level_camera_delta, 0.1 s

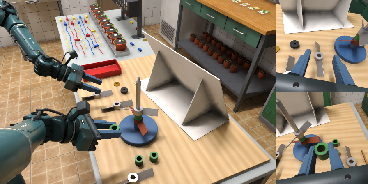R -67 474 411, 76 50 42, 48 0 -88, 26. L -155 523 677, 86 50 8, 9 1 -100, 48. Camera 656, 0 63 77, 100 0 0

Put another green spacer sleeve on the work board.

R491550495500507500475 L517490476500507500500
